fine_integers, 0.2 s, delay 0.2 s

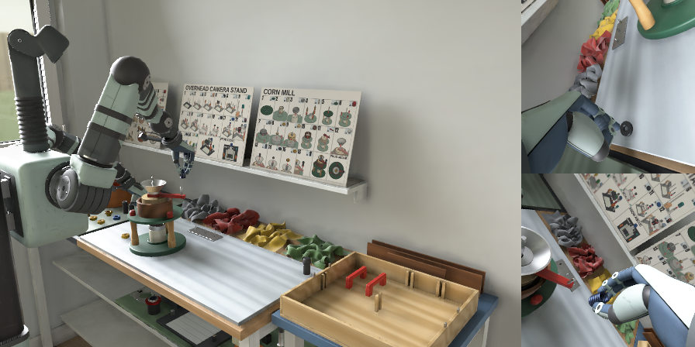R 478 -59 303, 0 0 -100, 99 17 0, 10, tips 13 27 104, 20 51 105, 6 48 105, -8 36 47. L 562 348 48, 0 0 -100, -71 70 0, 0, tips 18 -36 68, 15 -37 103, 5 -36 63, -9 -34 55. Base. Camera -375 -1211 657, 70 66 -25, 68 -73 -1
47836,-5853,30293,20204,24034,33,1015,1272,2712,10409,2008,5137,10512,567,4838,10473,-838,3589,4719,56198,34800,4815,12112,-28985,-53,0,1754,-3648,6770,1531,-3692,10343,478,-3624,6281,-858,-3376,5547,0,0,0

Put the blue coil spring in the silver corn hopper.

46218,2653,31208,19830,24389,-5,0,1366,3964,9997,1884,4421,10262,520,4345,10247,-836,3550,4713,56183,34798,4835,12111,-28986,-50,0,1803,-3798,6768,1483,-3893,10377,477,-3624,6272,-857,-3377,5537,2,-4,1
